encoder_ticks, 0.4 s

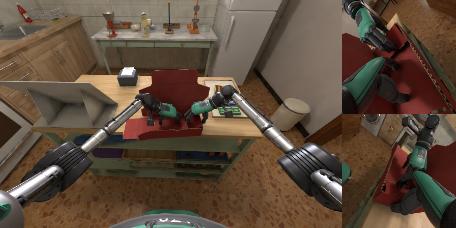R joints 46 24 -41 63 83 -75 -74, 528 -103 869, 0 10 -99, 3 99 10, 51, tips 16 13 124, 24 80 126, 6 79 125, -10 40 61, -21 39 56. L joints 42 16 -43 67 63 -60 -61, 551 29 838, 18 1 -98, -17 99 -2, 79, tips 15 0 124, 24 -94 126, 7 -94 125, -10 -41 66, -22 -39 60. Torso joints 337. Base. Head 2 45. Camera 96 2 1394, 68 3 -73, 4 -100 0
2570,2320,1584,2764,2992,1196,1212,51,16,13,124,24,80,126,6,79,125,-10,40,61,-21,39,56,2526,2228,1554,2805,2762,1370,1351,79,15,0,124,24,-94,126,7,-94,125,-10,-41,66,-22,-39,60,337,0,0,2048,2073,2559

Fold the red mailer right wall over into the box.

2571,2330,1566,2800,2943,1232,1188,27,15,30,122,24,73,125,6,69,124,-10,41,60,-20,40,55,2523,2219,1549,2774,2766,1375,1328,64,17,-4,125,27,-90,126,7,-94,125,-10,-41,66,-21,-39,59,337,0,0,2048,2071,2559
